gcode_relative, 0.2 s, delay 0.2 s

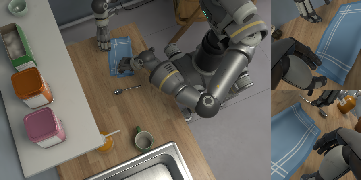R 620 -147 53, 1 1 -100, 26 96 2, 50, tips 12 8 104, 18 70 105, 4 71 106, -10 71 102, -23 73 92. L 581 25 64, 0 5 -100, -67 74 4, 20, tips 13 -23 104, 17 -56 105, 3 -56 105, -11 -57 102, -23 -58 92. Camera 787 578 1275, -15 -34 -93, -92 40 0

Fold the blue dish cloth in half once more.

T1 G91 G1 X0.0 Y-0.1 Z0.0
T2 G91 G1 X5.5 Y2.7 Z-1.2 A0.8 B-0.3 C8.2 S20.4
